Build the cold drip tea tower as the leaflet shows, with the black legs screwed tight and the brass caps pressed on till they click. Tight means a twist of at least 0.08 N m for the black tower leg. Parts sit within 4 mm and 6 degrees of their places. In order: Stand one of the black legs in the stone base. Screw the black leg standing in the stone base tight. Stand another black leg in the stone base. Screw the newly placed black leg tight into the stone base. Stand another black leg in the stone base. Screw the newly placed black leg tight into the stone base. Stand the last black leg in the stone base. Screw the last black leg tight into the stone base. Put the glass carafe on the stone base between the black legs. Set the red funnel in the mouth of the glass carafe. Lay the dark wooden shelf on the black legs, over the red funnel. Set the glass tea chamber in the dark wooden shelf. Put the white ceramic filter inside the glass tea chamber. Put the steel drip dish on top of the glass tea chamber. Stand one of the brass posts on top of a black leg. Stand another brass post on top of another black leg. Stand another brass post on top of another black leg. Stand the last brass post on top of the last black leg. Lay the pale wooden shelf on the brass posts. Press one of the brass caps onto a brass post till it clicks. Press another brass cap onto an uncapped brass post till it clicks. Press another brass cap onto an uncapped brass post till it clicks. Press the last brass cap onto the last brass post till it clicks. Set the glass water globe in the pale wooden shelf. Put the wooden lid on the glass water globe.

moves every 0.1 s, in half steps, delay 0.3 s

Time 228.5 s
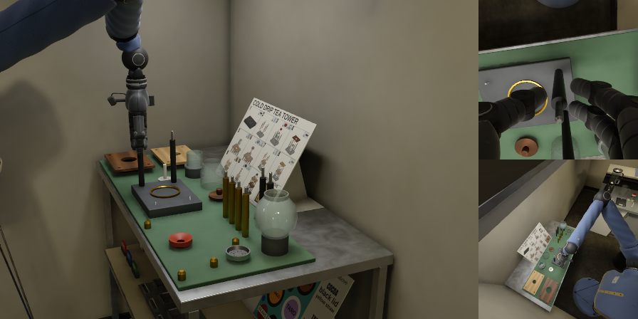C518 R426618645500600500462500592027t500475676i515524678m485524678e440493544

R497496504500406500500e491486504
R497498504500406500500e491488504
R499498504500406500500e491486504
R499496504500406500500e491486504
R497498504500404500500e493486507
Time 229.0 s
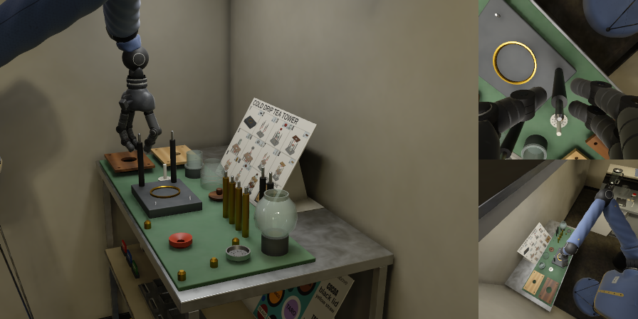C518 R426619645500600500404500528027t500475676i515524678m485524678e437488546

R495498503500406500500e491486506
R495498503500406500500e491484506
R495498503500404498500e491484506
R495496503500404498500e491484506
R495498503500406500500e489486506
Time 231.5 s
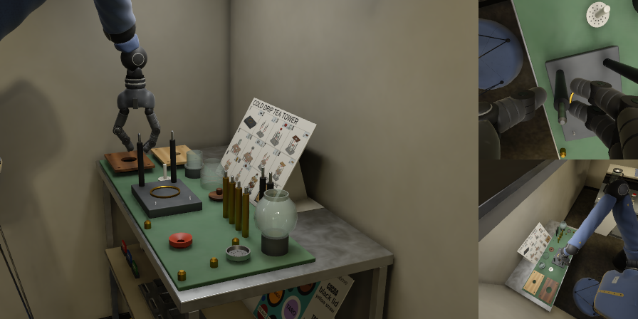C518 R426618646500600500599500512026t500475676i515523678m485524678e422468554

Rt500504500i500495500m500495500
Rt500504500i500495500m500495500
Rt500504500i500495500m500495500
Rt500504500i500498500m500495500
R498498502500502500500t500501500i500500499m500495500
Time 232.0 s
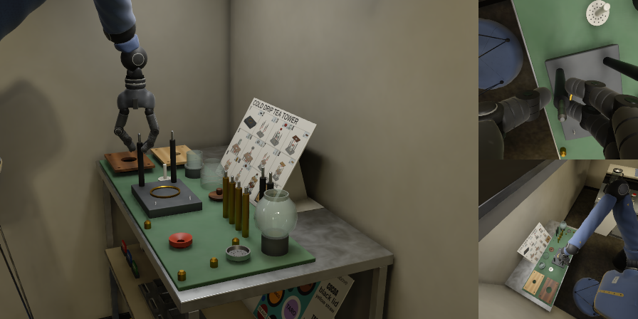C518 R426618645500600500599500512012t500481676i515516678m485516678e422468554

R498498502500520500500t500506498i500494498m500495498
R498498502500542500500t500511495i500489496m500492496
R497498504500568500500t500513494i500488496m500491495
R497498506500586500500t500513494e515518495
R499498504498596500500t500515493i500488495m500492496e515518497
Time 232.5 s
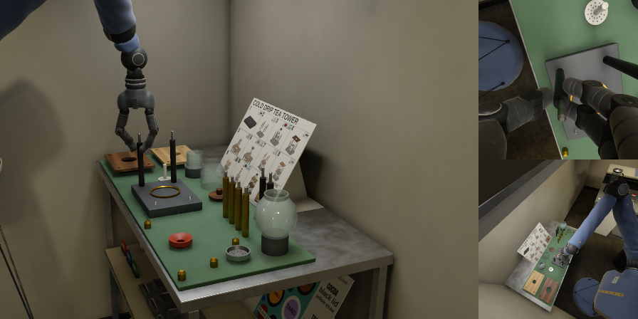C518 R426618645500600500600500502006t500484676i515513678m485512678e423469553

R499496504498596498500t500516492i500487494m500491496e518522493
R499496504500596498500t500517492i500486494e518524489
R500498502500598500500t500518492i500485494m500491496e518522489
R502496502500598500500e516522489
R502496502500598500500e516522489
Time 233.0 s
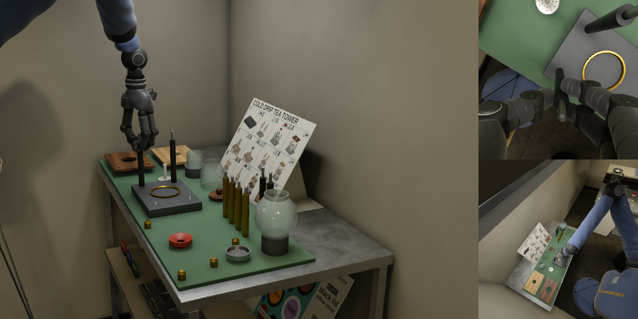C518 R426619645500600500569499428003t500486676i515512678m485509676e427474552

R500498500500598500500e516524489
R500498500500598500500e516524491
R500498500500596500500e516522491
R500498498500596500500e516524491
R500498498500598500500e516524489
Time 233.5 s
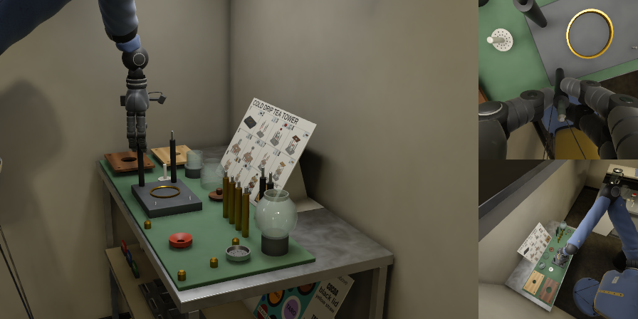C518 R426619645500600500484500401002t500486676i515512678m485509676e431480549

R500498498500598500500e514524490
R498498498498596500500
R498498498498596500500
R496498497500598500500e512522488
R496498497500598498500e510520488
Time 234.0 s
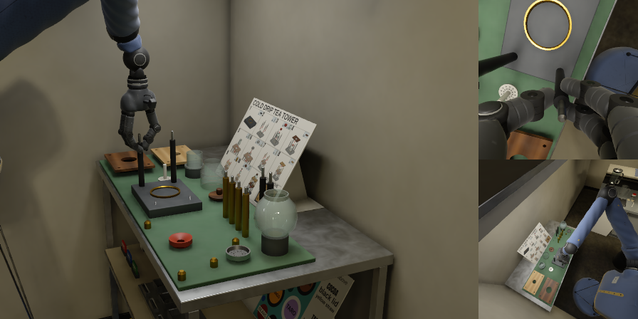C518 R427619645500600500412500452002t500486676i515512678m485509676e435485547

R494498497500598500500e512522490
R494498497500596500500e512522490
R494498497500596500500m500492497e512520492
R494498499500596500500e511522494
R494498499500596500500e513522494
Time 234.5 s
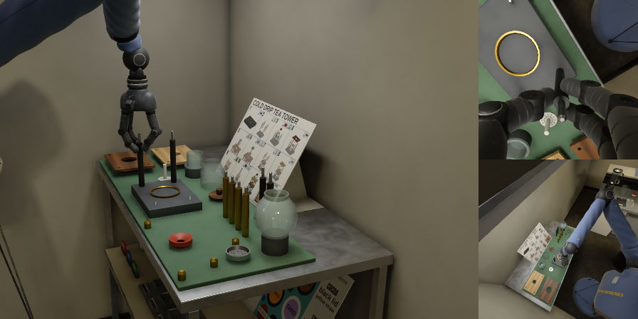C518 R427619645500600500409500541002t500486676i515512678m485509676e438490544

R492498501500596500500e511522494
R492498501500598500500e511520496
R492498501500598500500e511520496
R493498503500598500500e511522498
R493498503500592500500e509520498
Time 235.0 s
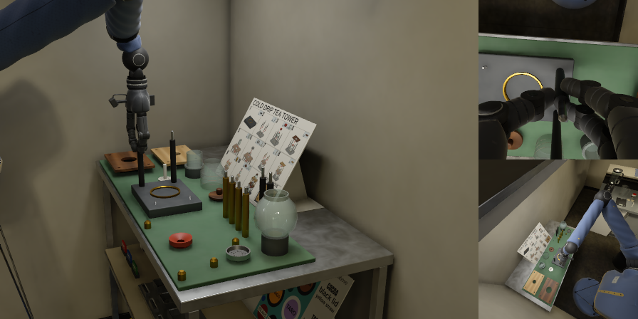C518 R426619644500600501477500597002t500486676i515512678m485509677e441495543

R493498503500576500500e507518497
R495498503500556500500e506514499
R495498503500530500500
hold
hold
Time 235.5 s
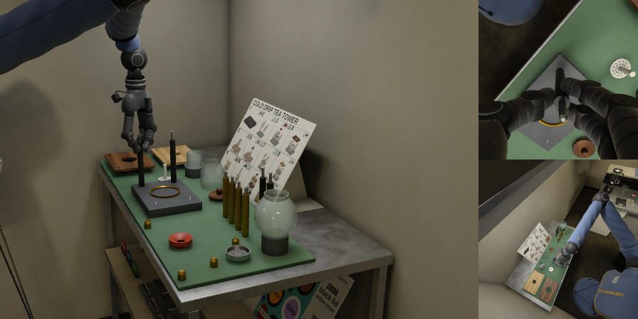C518 R426619644501600500555499584002t500486676i515512678m485509677e442499542

Rt500513494i500488495m500494498
Rt500504498i500496498m500498499
Rt500499500i500501500m500501500
Rt500498500i500502500m500502500
Rt500497500i500503500m500504500
Rt500496500i500504500m500505500
Rt500491500i500510500m500513501
Rt500493500i500511500m500514501
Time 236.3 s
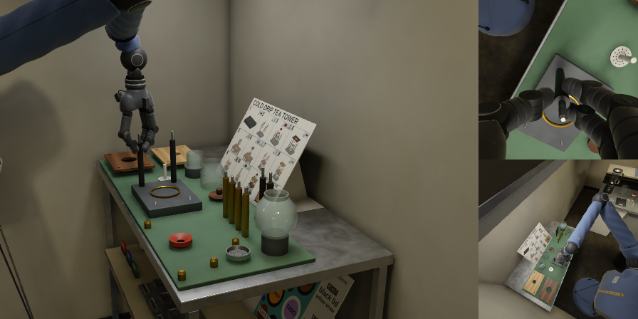C518 R426619644501600500562499579007t500484676i515515678m485511677e443499542

Ri500506500m500511501
Rm500503501
Ri500499500
R500498502t500500501m500498500
R499498504498496502500
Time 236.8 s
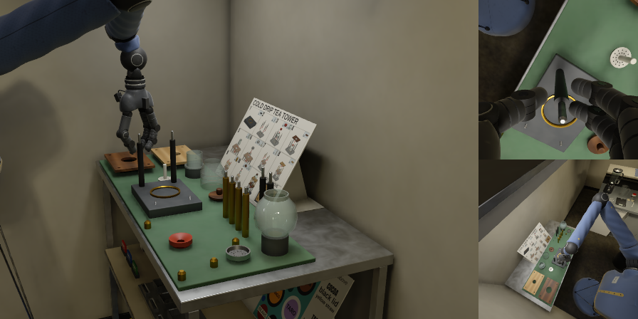C518 R426619645501600500561500579027t500475676i515524678m485525678e443499543

R499498504498480502500
R498498502500458500500
R498498500500434500500e495490495
R500498500500414500500e492484499
R500496502500404500500e492486499
R500496502500402500500e492488499
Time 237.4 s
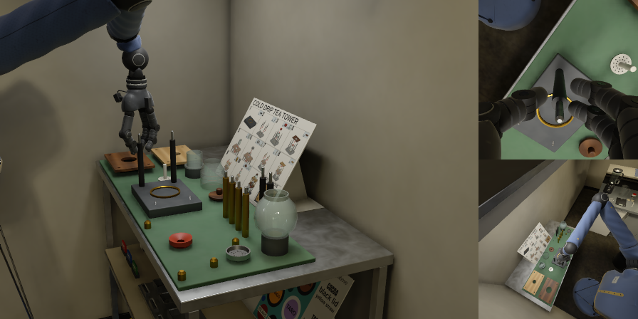C518 R426619645500600500542500591026t500475677i515524678m485524678e442498543

R500498502500404500500e494486501
R500498502500404500500e494486501
R500498502500402500500e493486503
R499498504500402500500e491486502
R499496504500404500500e491484504
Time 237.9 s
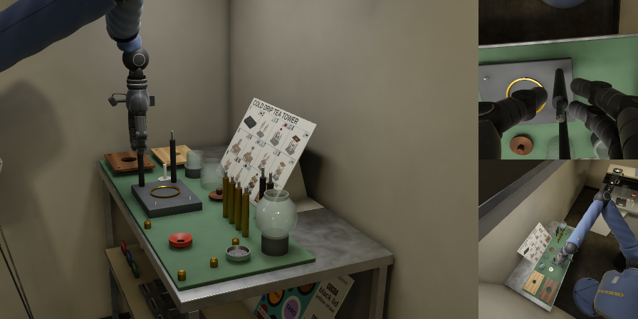C518 R426619645500600500456500590026t500475677i515524678m485524678e440493544

R499498504500404500500e491486504
R499498504500404500500e491486502
R497498504500404500500e491486504
R495498503500404500500e493484505
R495498503500404500500e491484504
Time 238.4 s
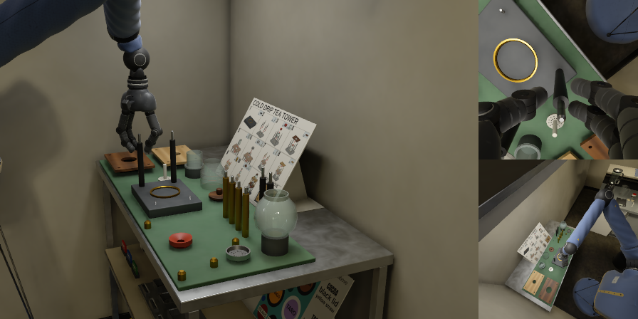C518 R427619645500600500402500519026t500475677i515524678m485524678e437488546

R497496504500402500500e491484504
R495496503500402500500e489484506
R495496503500404500500e489482506
R495498503500404500500e491484506
R498498502500404500500e489484504
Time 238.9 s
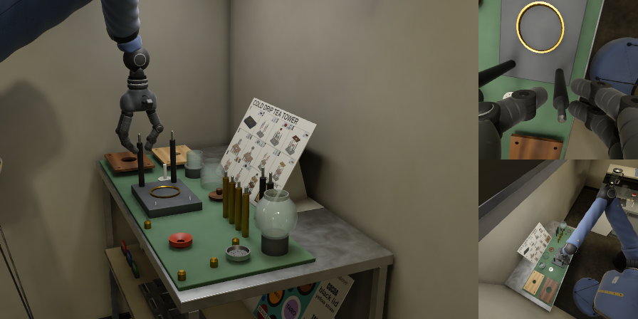C518 R427619645500600499425499434026t500475677i515524678m485524678e433483549

R496498501500402500500e489484504
R494498501500402500500e489484506
R494496501500404500500e489482506
R496498501500404502500e487484506
R496498501500404502500e487484504
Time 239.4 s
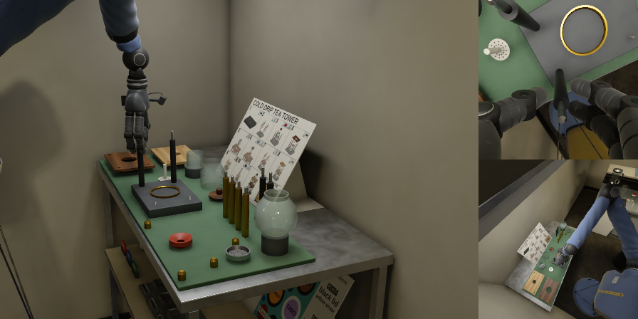C518 R427619645500600499506499400026t500475677i515524678m485524678e430477551

R496498501502404500500e487484504
R496496499502404500500e487482506
R496498497500404500500e486484508
R498498500500406500500e486486508
R498498500500424500500e491490506
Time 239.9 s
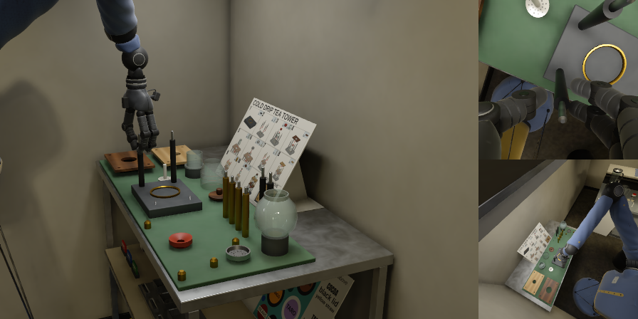C518 R426619646500600500583500444026t500475677i515524678m485524678e425472553

R498496500500446500500e495492503
R498496500500472500500e498498500
R498498502500490500500
R498498502
hold
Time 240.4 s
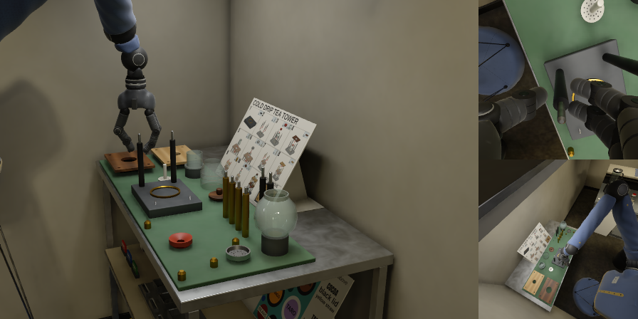C518 R426619645500600499600500509026t500475677i515524678m485524678e422468555

Rt500505500i500496500m500496500
Rt500506500i500495500m500495500
Rt500506500i500495500
Rt500506500i500495500m500495500
R496498501t500506500i500495500m500495500
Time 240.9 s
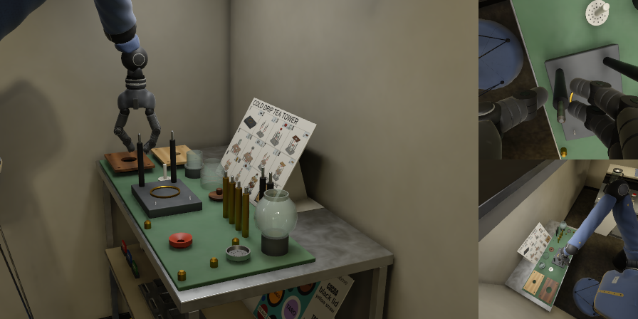C518 R426619645500600500599500511019t500479677i515521678m485521678e422468555

Rt500506500i500495500m500495500
R498498502t500500499i500495500m500495500
Rt500499499i500495500m500499500
Rt500503499i500499500
Rt500511497i500496498m500495498
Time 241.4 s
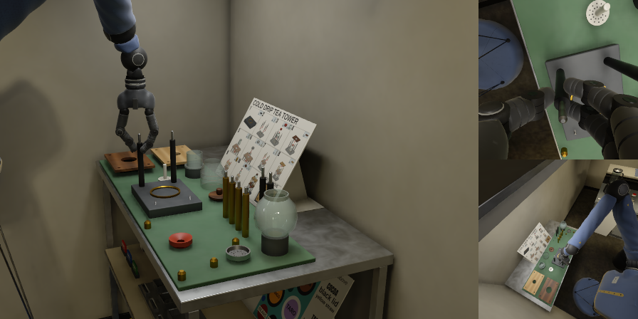C518 R426619645500600500599500511008t500485677i515514678m485516678e422468555

Rt500518493i500492496m500489496
Ri500491496
Rt500517493i500491496m500488495
R500498502500504500500t500519491i500488495m500486494
R500498502500520500500
R500496502500542500500i500488495
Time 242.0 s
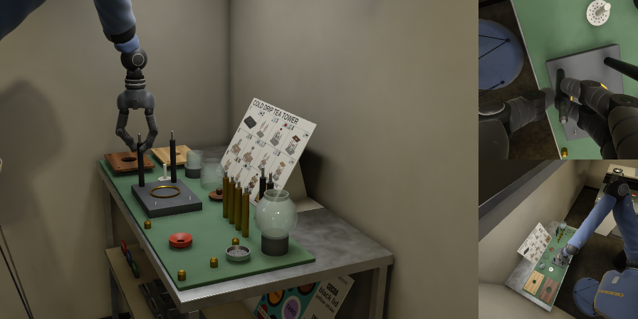C518 R425619645500600499599500511003t500487677i515512677m485514678e422468555

R499496504500568500500t500519491e513516494
R501498504500588498500e516518493
R501498504498596498500e518522491
R502498502498598500500e520524491
R502498502500600500500e520524490
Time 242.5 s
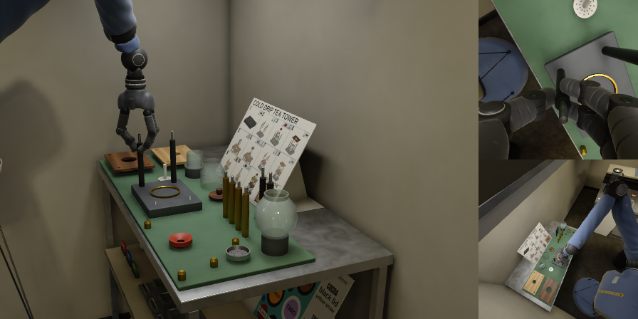C518 R426619645499600500596500473002t500487677i515511677m485513678e425471554

R500498502500600498500e518524489
R500498500500598500500e518524489
R500498500498598500500e518524489
R500498500498598500500e518524491
R498496500498598500500e516524489
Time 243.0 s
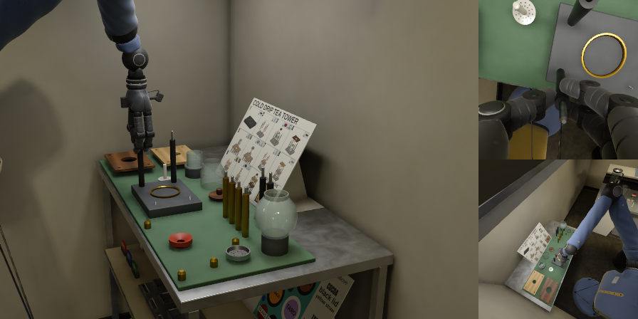C518 R426619646500600500537500407002t500487677i515511677m485513678e429477551

R498498500500598498500e516524489
R496498497500598498500e516524489
R496496497498598500500e516524491
R496498497498600502500e516524493
R494498499500600500500e514522490
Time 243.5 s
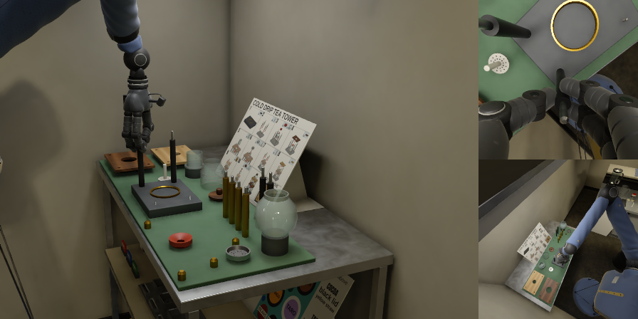C518 R427619646500600500449500414002t500487677i515511677m485513678e433482548

R494498499500598500500e514524490
R494498499500598500500e514524492
R492498501498598500500e514524492
R492498501498598500500e514524492
R492498501500598500500e514524490
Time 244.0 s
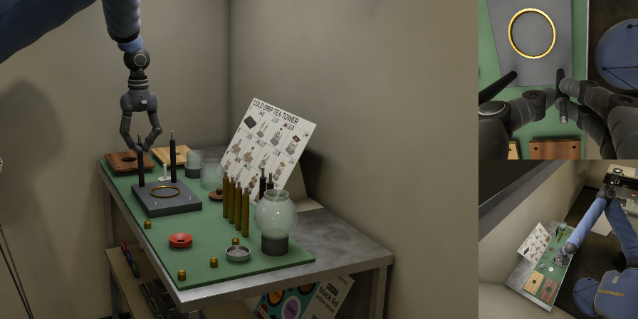C518 R427619645500600500401500488002t500487677i515511677m485513678e436487546

R491498502500598500500e514522492
R491498502500598500500e514522492
R493498503500598500500e514524492
R493498505500598500500e511524494
R493498505500598500500e511522494
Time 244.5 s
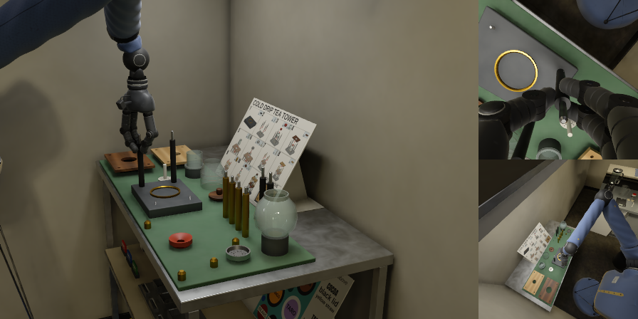C518 R427619644500600500430500572002t500487677i515510677m485513677e439492544

R493498507500598500500e511522496
R495498507500598500500e511522496
R495498505500596500500e511522494
R495498505500578500500e509518496
R497498506500556500500e507514495
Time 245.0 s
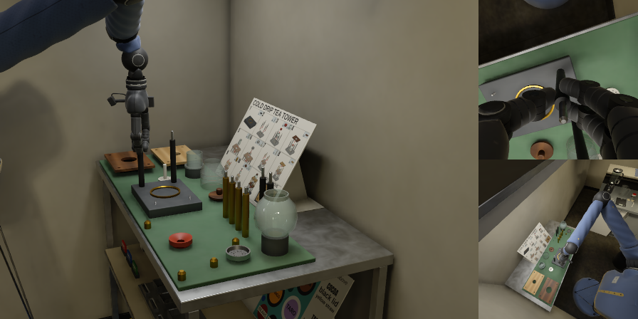C518 R426619644500600499514500599002t500487677i515510677m485513677e441497543

R497498506500532500500
hold
hold
R498498502
hold
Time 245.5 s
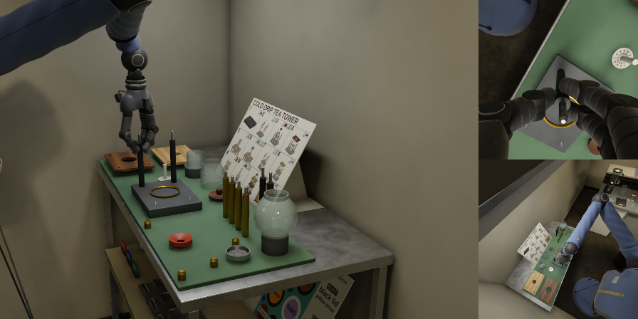C518 R426619645500600499563501578002t500487677i515510677m485513677e443500543

hold
hold
R498498502
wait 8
Rt500511495i500494497m500493497
Rt500501500i500499500m500499500
Rt500499500i500501500m500501500
Rt500497500i500502500m500502500
Rt500497500i500504500m500504500
Rt500492499i500508500m500508500
Rt500490500i500513501m500511500
Rt500493500i500513501
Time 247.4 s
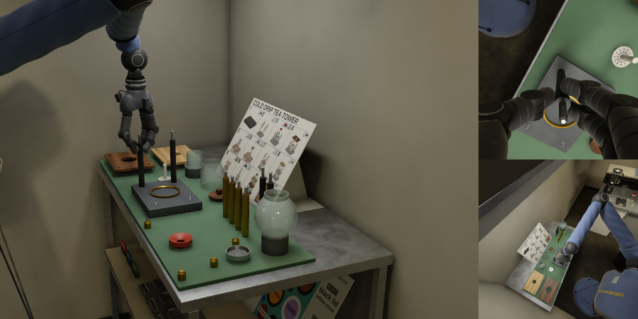C518 R426619645500600499563501578007t500484677i515512677m485516678e443500543

Ri500506501m500503500
Ri500501500m500499500
Ri500498500
R501496504502500498500
R503496507502490498500
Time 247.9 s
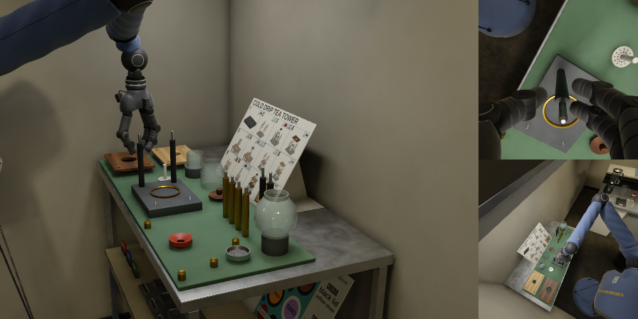C518 R426619644500600499563501578027t500475677i515525678m485524678e443500543

R501496504500472498500
R500498502500448500500
R498498500500424500500e494490497
R500498500500408500500e492484499
R500496502500404500500e492484501
R500498502500404500500e492486501
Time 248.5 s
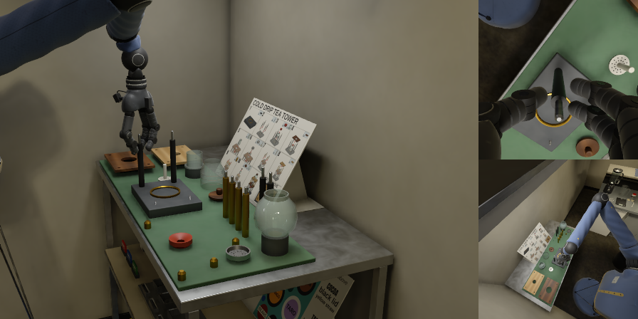C518 R426619645500600500538500593026t500475677i515524678m485524678e442498543

R500498502500402498500e494486501
R500498502500402498500e494488501
R500498502500404500500e493488503
R500498502500404500500e491486504
R499496504500402498500e491484504
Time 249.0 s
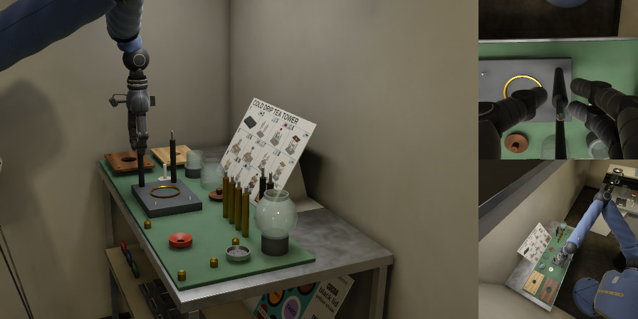C518 R427619645500600501450500587026t500475677i515524678m485524678e440493544

R497498504500402498500e491486506
R497498504500404500500e491486506
R497496504500404500500
R497496504500404498500
R497498504500404498500e490484508
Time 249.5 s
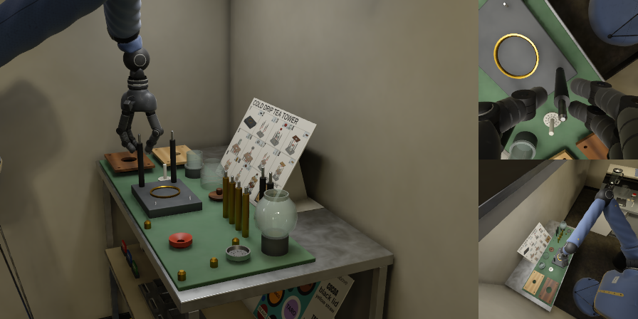C518 R427619645500600501401500513026t500475677i515524678m485524678e437488545

R497498504500402500500e488480510
R495496503500404500500e488482508
R495498503500404498500e491486506
R495498503500404498500e488486508
R495496503500402500500e489484506
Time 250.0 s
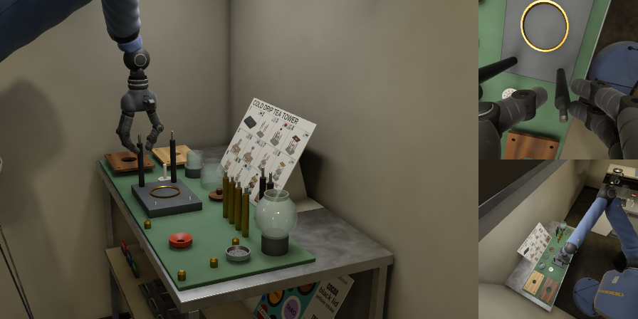C518 R427619645500600500429500430026t500475677i515524678m485524678e434483548

R494496501500402500500e489484506
R494498499500404498500e489484506
R494498501500404498500e488484508
R496498501500404500500e486484508
R496498501500404500500e487484506
